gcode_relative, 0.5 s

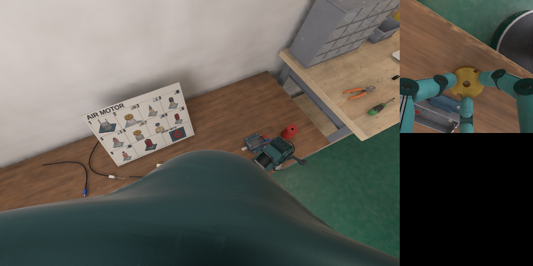R 380 -295 55, 0 0 -100, -56 83 0, 34, tips 0 -24 151, 23 14 151, -22 13 151. Base. Camera 92 8 839, 44 6 -90, 14 -99 0

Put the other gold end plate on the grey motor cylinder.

G91 G1 X21.9 Y45.6 Z54.7 A0.2 B-0.1 C1.1 S19.2
